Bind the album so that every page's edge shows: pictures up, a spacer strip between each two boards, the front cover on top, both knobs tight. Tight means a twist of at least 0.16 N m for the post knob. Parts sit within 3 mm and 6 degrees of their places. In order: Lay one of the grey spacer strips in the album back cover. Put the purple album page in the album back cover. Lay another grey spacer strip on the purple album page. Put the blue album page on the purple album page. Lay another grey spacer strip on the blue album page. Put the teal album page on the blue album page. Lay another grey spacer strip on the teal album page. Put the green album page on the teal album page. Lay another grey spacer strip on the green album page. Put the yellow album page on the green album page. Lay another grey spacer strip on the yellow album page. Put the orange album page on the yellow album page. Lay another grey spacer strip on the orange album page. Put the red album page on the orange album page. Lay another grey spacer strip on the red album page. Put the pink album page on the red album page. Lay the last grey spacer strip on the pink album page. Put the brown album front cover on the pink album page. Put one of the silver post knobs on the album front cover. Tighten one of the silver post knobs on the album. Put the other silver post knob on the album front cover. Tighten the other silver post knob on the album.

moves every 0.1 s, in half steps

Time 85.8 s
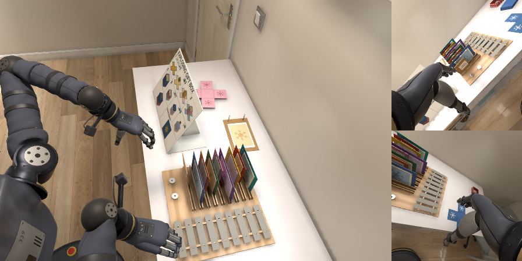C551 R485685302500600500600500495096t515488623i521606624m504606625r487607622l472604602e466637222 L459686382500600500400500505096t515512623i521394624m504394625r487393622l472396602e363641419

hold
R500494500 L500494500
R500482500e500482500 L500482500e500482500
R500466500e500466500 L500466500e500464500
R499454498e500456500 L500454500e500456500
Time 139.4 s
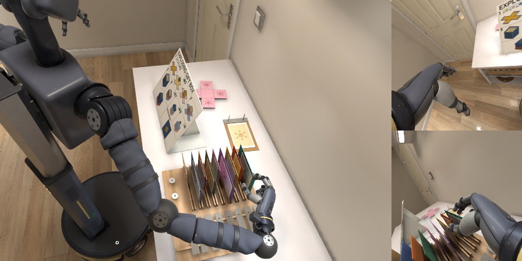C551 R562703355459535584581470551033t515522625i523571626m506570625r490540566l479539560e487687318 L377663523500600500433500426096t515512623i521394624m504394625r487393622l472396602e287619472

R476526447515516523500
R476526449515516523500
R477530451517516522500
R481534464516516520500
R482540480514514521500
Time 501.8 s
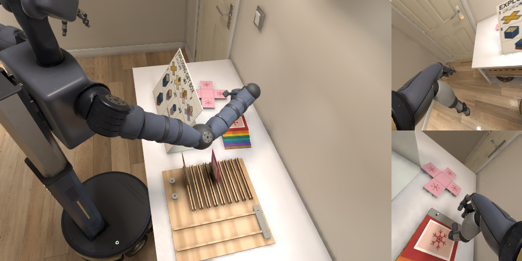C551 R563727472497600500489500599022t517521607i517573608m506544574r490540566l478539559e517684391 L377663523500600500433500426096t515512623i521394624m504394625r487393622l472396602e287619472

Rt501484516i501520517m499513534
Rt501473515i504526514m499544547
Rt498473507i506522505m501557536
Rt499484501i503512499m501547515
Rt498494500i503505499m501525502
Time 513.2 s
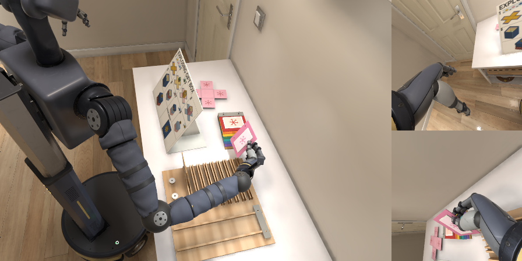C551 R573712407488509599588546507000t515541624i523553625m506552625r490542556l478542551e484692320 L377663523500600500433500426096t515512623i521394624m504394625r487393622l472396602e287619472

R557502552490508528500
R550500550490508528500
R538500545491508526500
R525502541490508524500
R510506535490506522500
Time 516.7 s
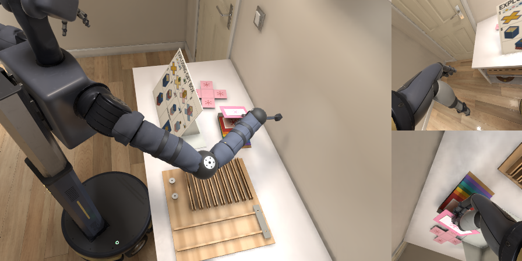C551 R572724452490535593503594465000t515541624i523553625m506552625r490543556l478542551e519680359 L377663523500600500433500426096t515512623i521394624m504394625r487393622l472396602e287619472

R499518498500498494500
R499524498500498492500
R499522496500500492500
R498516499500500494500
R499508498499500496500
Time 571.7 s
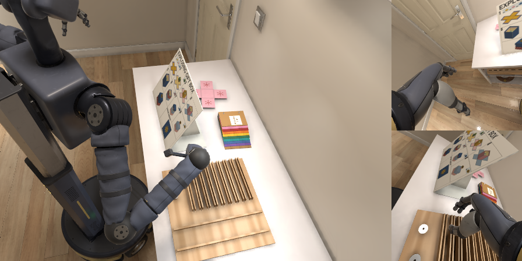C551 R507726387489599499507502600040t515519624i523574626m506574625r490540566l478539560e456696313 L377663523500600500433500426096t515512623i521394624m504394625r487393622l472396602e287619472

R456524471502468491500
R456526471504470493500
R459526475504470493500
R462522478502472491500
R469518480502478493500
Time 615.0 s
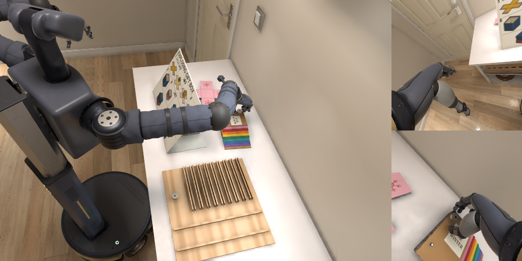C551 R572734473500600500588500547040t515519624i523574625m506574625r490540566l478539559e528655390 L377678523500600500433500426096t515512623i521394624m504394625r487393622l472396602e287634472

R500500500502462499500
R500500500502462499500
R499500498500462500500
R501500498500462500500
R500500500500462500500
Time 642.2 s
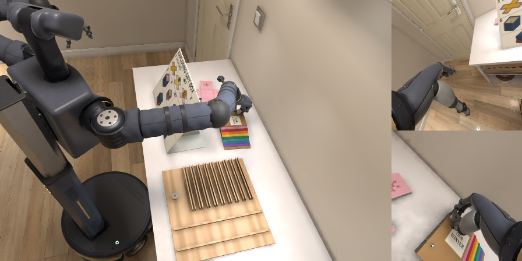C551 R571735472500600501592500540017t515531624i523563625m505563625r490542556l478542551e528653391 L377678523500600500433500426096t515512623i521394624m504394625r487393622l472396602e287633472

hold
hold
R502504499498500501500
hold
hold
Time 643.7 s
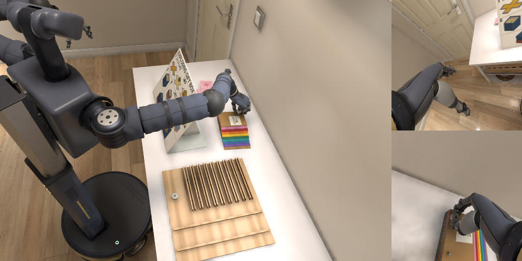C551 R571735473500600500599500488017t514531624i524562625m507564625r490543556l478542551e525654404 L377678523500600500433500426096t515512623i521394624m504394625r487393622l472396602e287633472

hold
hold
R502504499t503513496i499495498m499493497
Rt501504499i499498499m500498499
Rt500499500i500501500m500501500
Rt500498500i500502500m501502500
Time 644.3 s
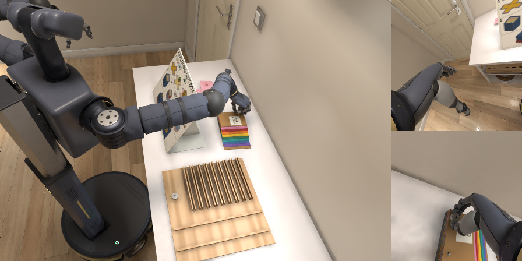C551 R572735472500600500599500487019t514530624i524563624m506564625r490543556l478542551e525654404 L377678523500600500433500426096t515512623i521394624m504394625r487393622l472396602e287633472

Rt500497500i500504500m500503500
Rt500497500i500504500m500504500
Rt500491500i500508501m500509500r500498503l500498504
Rt501490500i500507501r500499503l500499503
Rt501490500r500498506l501498505
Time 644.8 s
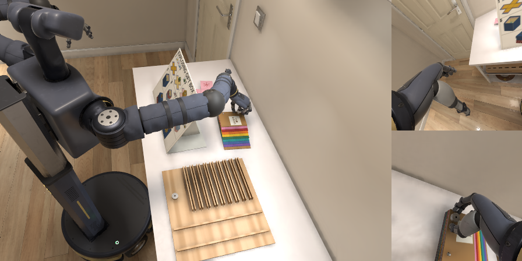C551 R572735472500600500599500487036t514521624i524571625m507573625r490542558l478540553e524655404 L377678523500600500433500426096t515512623i521394624m504394625r487393622l472396602e287633472

Rt501493500i500503500
R500500500500498500500t500499500l500500502
R500498500500484500500t500502501r500500502l500500502
R501496498500470500500t500503500r500500504l500500503
R501494498500462500500t500506500i499497500m500498500r500500502
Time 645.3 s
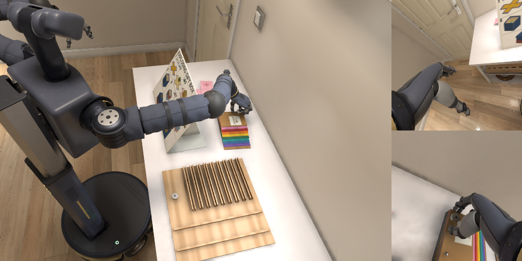C551 R572735472500600500600500498042t515518624i524574625m507574625r490541564l479539558e525654401 L377678523500600500433500426096t515512623i521394624m504394625r487393622l472396602e287633472

R499494498500460500500t500502500i499500500m500500501r500500502
R500496500502462499500
R500500500502462499500i500502500m500501500
R500500500500462500500t500499500e507498473
R500500500500462500500
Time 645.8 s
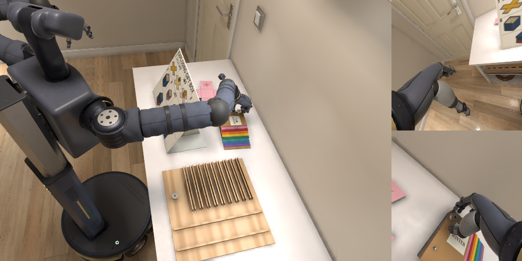C551 R572734472500600500594500534040t515520624i523575625m507574625r490541566l479539559e528653392 L377678523500600500433500426096t515512623i521394624m504394625r487393622l472396602e287633472

R500500500500462500500
R501502498501460502500
R500500500501460502500e502498479
R502500499502462499500
R500498500502462499500
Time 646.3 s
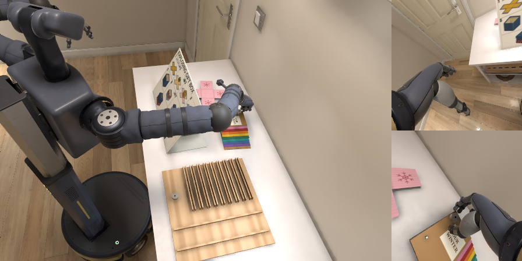C551 R572734472500600500576500565040t515519624i523575625m507574625r490541566l479539559e529653387 L377678523500600500433500426096t515512623i521394624m504394625r487393622l472396602e287633472

R502498499500462500500
R502500499500462500500
R500500500500460500500
R499500498500460500500
R501500498500460500500
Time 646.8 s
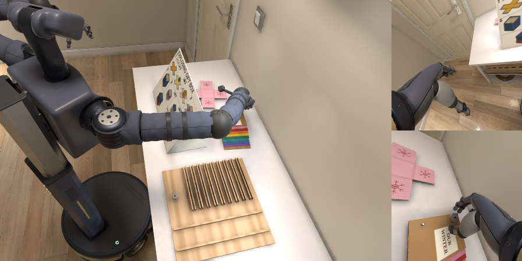C551 R572734472500600500548500588040t515519624i523575625m507574625r490541566l479539559e529658383 L377678523500600500433500426096t515512623i521394624m504394625r487393622l472396602e287633472

R501500498500460500500
R500500500500460500500
R500502500500462500500
R500502500500462500500
R500500500500460500500
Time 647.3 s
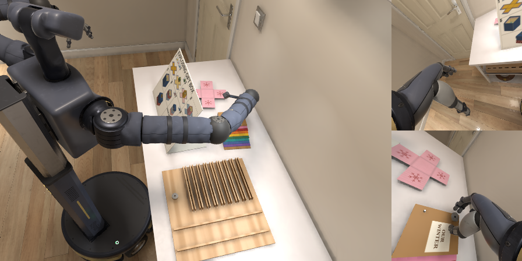C551 R572734472500600500514500599040t515519624i523575625m507574625r490541566l479539559e529666384 L377678523500600500433500426096t515512623i521394624m504394625r487393622l472396602e287633472

R502498499500460500500
R500500500500460500500
R500502500500460500500
R500500500499462498500
R500500500499464498500
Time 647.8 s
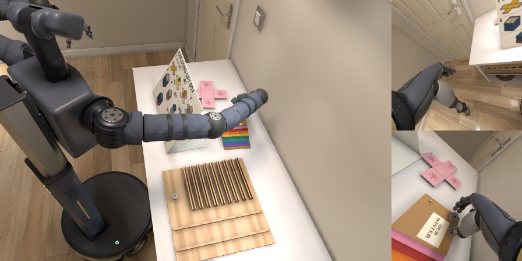C551 R572734472500600500478500598040t515519624i523575625m507574625r490541566l479539559e526671395 L377678523500600500433500426096t515512623i521394624m504394625r487393622l472396602e287633472

R500498500500476500500
R500500500
hold
hold
R498500501t500504500i500496500m500496500
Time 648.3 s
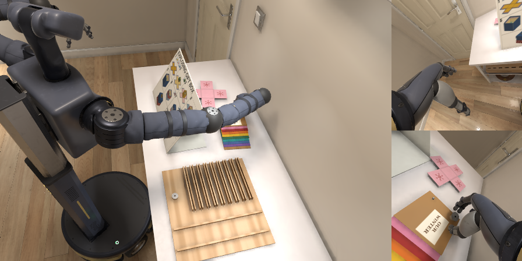C551 R572734472500600500468500595040t515519624i523575625m507574625r490541566l479539559e525672400 L377678523500600500433500426096t515512623i521394624m504394625r487393622l472396602e287633472

R495498504t500505500m500495500
Rt500505500i500495500m500495500
Rt500504500i500495500m500495500
R500500500t500504500m500495500
Rt500504500i500495500m500495500
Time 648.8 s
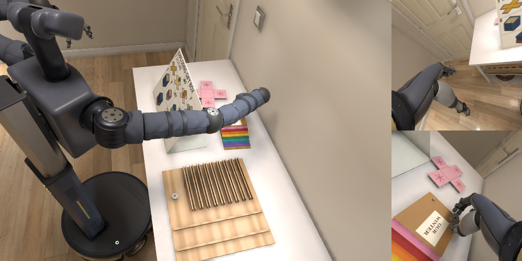C551 R571734472500600500468500595027t515526624i523568625m507567625r490541566l479539559e525672400 L377678523500600500433500426096t515512623i521394624m504394625r487393622l472396602e287633472

Rt500504500i500495500m500495500
Rt500504500i500495500m500495500
Rt500499500i500495500m500498500
Rt500503499i500499499
Rt501511497i500497499m499496498r500500498l500500499
R502500499500502500500t502518495i499494498m499493497r500500497l501500497
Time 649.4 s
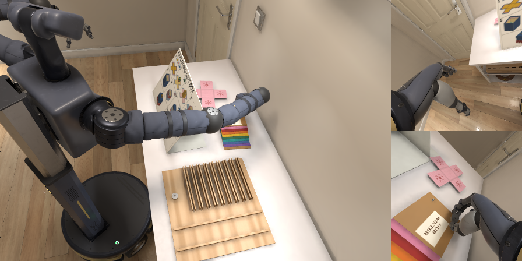C551 R571734473500600500468500595020t515528624i524563625m506563625r490541566l479539559e525672400 L377678523500600500433500426096t515512623i521394624m504394625r487393622l472396602e287633472

R500502500500514500500t502518495i499493498m499492497e508490477
R500504500500528500500i499491497m500492497r500500497
R499506498500534500500r500500497l500500498
R499506498500534500500l500500498
R498506499500534500500r500500497l500500498
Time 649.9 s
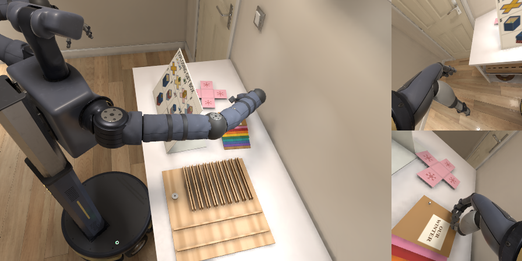C551 R571734473500600500490500600017t514530624i524562625m506562625r490541561l479540555e527669390 L377678523500600500433500426096t515512623i521394624m504394625r487393622l472396602e287633472

R498506501500534500500t503517495l500501498
R500506500500534500500
R500506500500532500500r500501497l500501498
R500506500500520500500
hold
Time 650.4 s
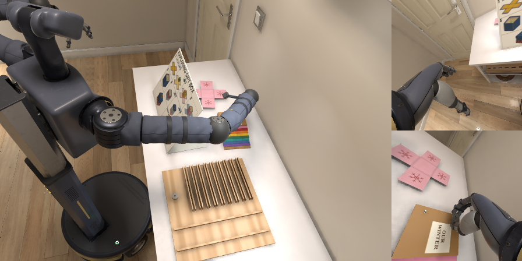C551 R571734473500600501518499598017t514530624i524562625m506562625r490541557l479541552e529666384 L377678523500600500433500426096t515512623i521394624m504394625r487393622l472396602e287633472

Rr499501499l500501499
hold
R500506500498502501500e499492502
R500506500498514501500
R500506500498526501500
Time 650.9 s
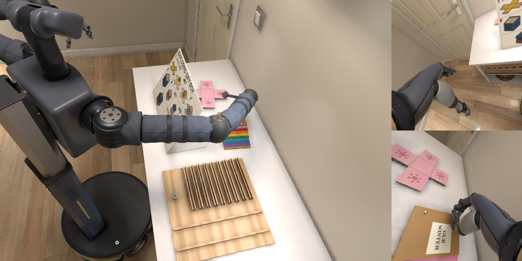C551 R571734473500600500522500597017t514530624i524562625m506562625r490542556l478542551e529664384 L377678523500600500433500426096t515512623i521394624m504394625r487393622l472396602e287632472

R500506500500532500500
R500506500500534500500t504517495i498492498r500501499
R500506500500534500500
R500506500498534501500e499466511 Le502500499
R498506501498534501500
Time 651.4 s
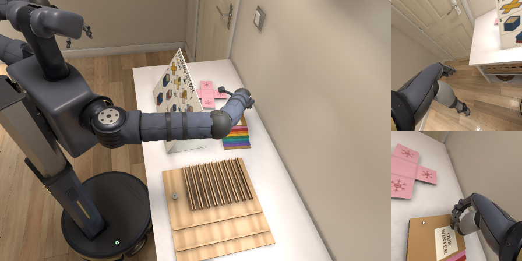C551 R572734473500600501551499586018t515530624i524562625m506562625r490543556l478542551e529657384 L377678523500600500433500426096t515512623i521394624m504394625r487393622l472396602e287632472

R498506501498532501500
R498506501498522501500
hold
hold
hold
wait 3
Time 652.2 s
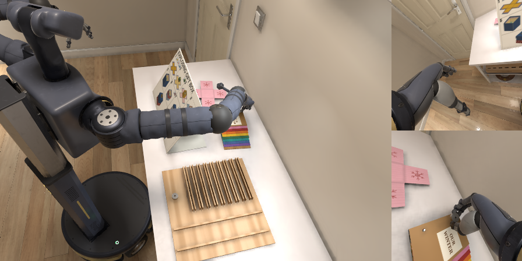C551 R571734473500600500564500577017t515530624i524562625m506562625r490543556l478542551e529653386 L377678523500600500433500426096t515512623i521394624m504394625r487393622l472396602e287632472

R500506500500514500500e499502502
R498506501500528500500e499506504
R498506501498534501500e500512506
R500506500498534501500
R502506499498534499500
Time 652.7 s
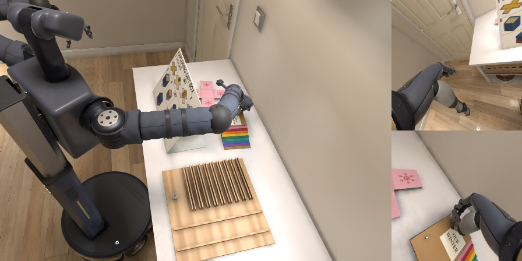C551 R571734473500600501579500561017t515530624i524562625m506562625r490543556l478542551e529654387 L377678523500600500433500426096t515512623i521394624m504394625r487393622l472396602e287633472

R500506500498534499500
R500506500498536501500
R500506500500532500500
R500506500500520500500
R500506500498508501500
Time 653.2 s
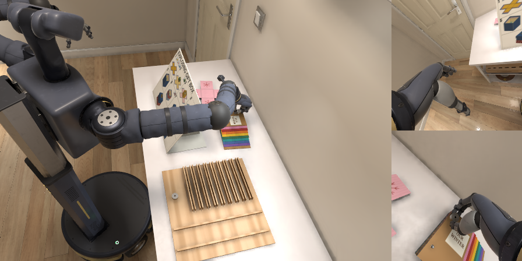C551 R571735473500600501593499538017t515530624i524562625m506561625r490543556l478542551e528655391 L377678523500600500433500426096t515512623i521394624m504394625r487393622l472396602e287633472

hold
hold
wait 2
Rt504517495i498490497
hold
R500506500498506499500
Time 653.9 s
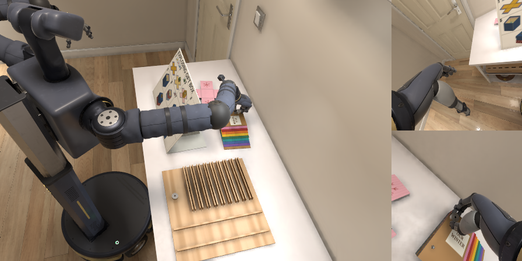C551 R571735473500600501593500537017t516530624i523562625m506561625r490543556l478542551e528655391 L377678523500600500433500426096t515512623i521394624m504394625r487393622l472396602e287633472

R500506500498520501500
R501506502498530501500
R501506502498534501500
R501506502500536500500
R501506502500536500500e491502534
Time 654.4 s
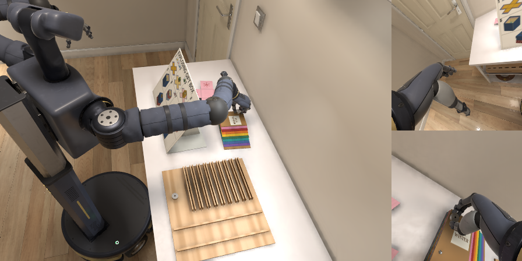C551 R571735473500600501600500509017t516529624i523562625m506561625r490543556l478542551e527656396 L377678523500600500433500426096t515512623i521394624m504394625r487393622l472396602e287633472

R501504502498534501500
R500506500498534501500
R500506500498528501500
R500504500498516501500t502517495m500494498
hold
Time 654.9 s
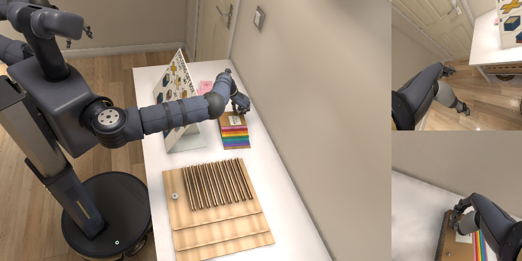C551 R571735473500600500599500487017t516530624i523562625m506561625r490543556l478542551e525656403 L377678523500600500433500426096t515512623i521394624m504394625r487393622l472396602e287633472

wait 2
Rt501509498i499495499m500496499
Rt500501500i500499500m500499500
Rt500499500i500501500m500501500
Rt500498500i500502500m500503500
R501504502t500497500i500504500m500504500
Rt500493500i500508500m500509500r500499502l500499501
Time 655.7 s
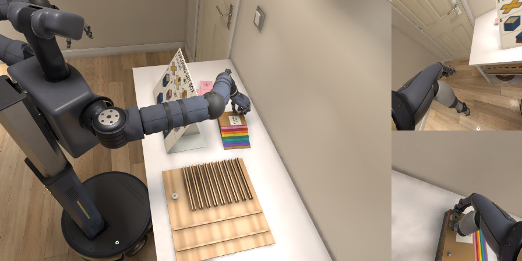C551 R571735473500600500599500487024t515526624i523566626m507565625r490543556l478542551e525657403 L377678523500600500433500426096t515512623i521394624m504394625r487393622l472396602e287633472

Rt500491500i500512500m500510500r500499504l500498504
Rt500494500i500511499l501497504
Rr500499506l501499505
Ri501500500r500500504
R500500500500492500500i500498501m500501500r500501503l500500503
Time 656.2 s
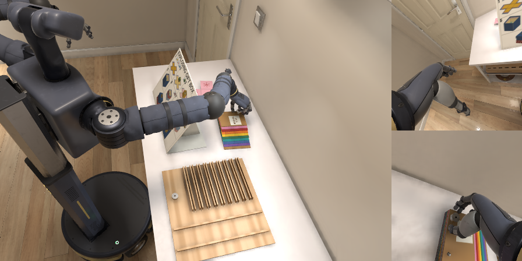C551 R571735473500600500599500488041t515519624i524577625m507574625r490541563l479539557e525657404 L377678523500600500433500426096t515512623i521394624m504394625r487393622l472396602e287633472

R500498500500478500500i500497501m500501500r500500502
R500496500500466500500m500501500l500500502
R501494498500462500500e509486466
R499494498502460499500r500499501
R500498500502460499500
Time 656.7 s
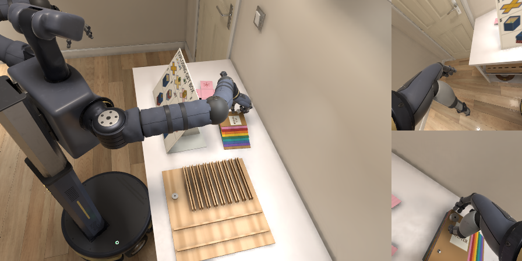C551 R571734473500600500598500520041t515519625i524574626m507575625r490541565l478539559e527655396 L377678523500600500433500426096t515512623i521394624m504394625r487393622l472396602e287633472

R500500500500462500500r500499501
R500502500500462500500
R500500500500462500500
R499500498500462500500e503494476
R500500500500460500500
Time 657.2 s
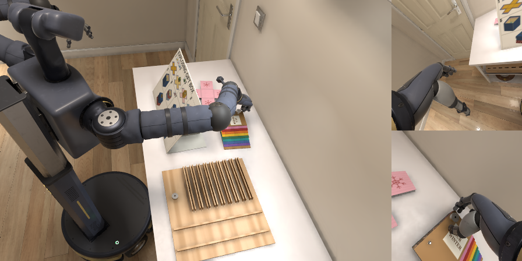C551 R571734473500600499585500553041t515519625i524574626m507575625r490540566l478539559e528655389 L377678523500600500433500426096t515512623i521394624m504394625r487393622l472396602e287633472

R502500499502460499500
R502500499501462502500
R500500500501462502500
R500498500500462500500
R500500500500462500500
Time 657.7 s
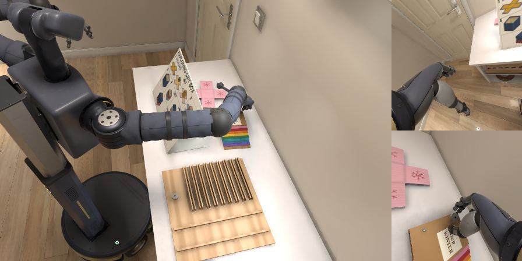C551 R571734473500600500561500579041t515519625i524574626m507575625r490540566l478539559e529656384 L377678523500600500433500426096t515512623i521394624m504394625r487393622l472396602e287633472

R500498500502460499500
R499500498500460500500
R501500498500460500500
R500502500500460500500
R500502500500462500500
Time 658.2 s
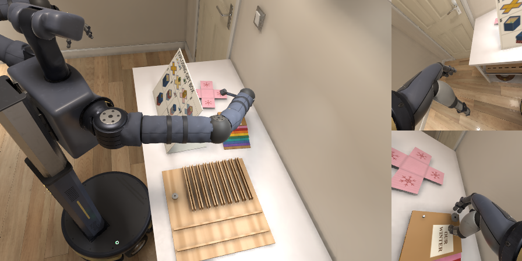C551 R571734473500600500529500596041t515519625i524574626m507575625r490540566l478539559e529663383 L377678523500600500433500426096t515512623i521394624m504394625r487393622l472396602e287633472

R498500501500462500500
R500498500502460499500e497518518
R500500500500460500500
R500500500499460498500
R498502501499460498500
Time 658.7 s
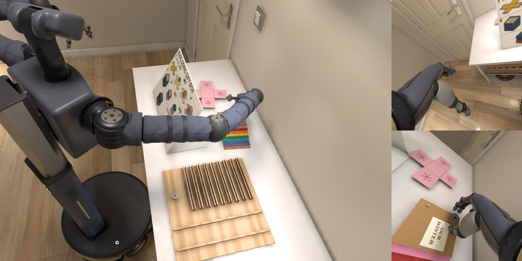C551 R571734473500600500493500600041t515519625i524574626m507575625r490540566l478539559e528668388 L377678523500600500433500426096t515512623i521394624m504394625r487393622l472396602e287633472

R499500498500460500500
R500500500500462500500
R500500500500470500500
R500500500500484500500
hold
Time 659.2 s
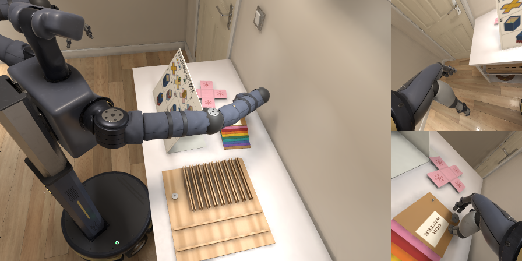C551 R571734473500600501468499595041t515519625i524574626m507575625r490540566l478539559e525672399 L377678523500600500433500426096t515512623i521394624m504394625r487393622l472396602e287633472

hold
hold
R500500500
hold
hold
hold
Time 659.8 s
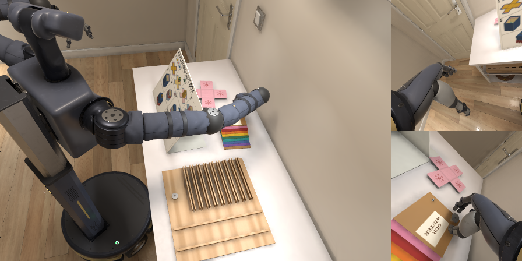C551 R571734473500600500468500595041t515519625i524574626m507575625r490540566l478539559e525672399 L377678523500600500433500426096t515512623i521394624m504394625r487393622l472396602e287633472

R502500499t500505500i500494500m500495500
R502502501
Rt500505500i500493500m500495500
Rt500505500i500493500m500495500
Ri500494500m500495500
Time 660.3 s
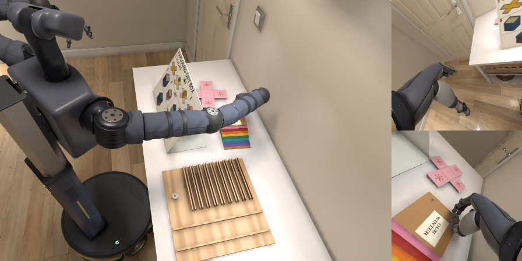C551 R571735473500600500469500595026t516525625i524565626m507568625r490540566l478539559e525672400 L377678523500600500433500426096t515512623i521394624m504394625r487393622l472396602e287633472

Rt499505500i500493500m500495500
Rt499505500i500493500m500495500
Rt500502500i500498499m500495500
Rt500500499m500495500
Rt500506498i499493498m500499499
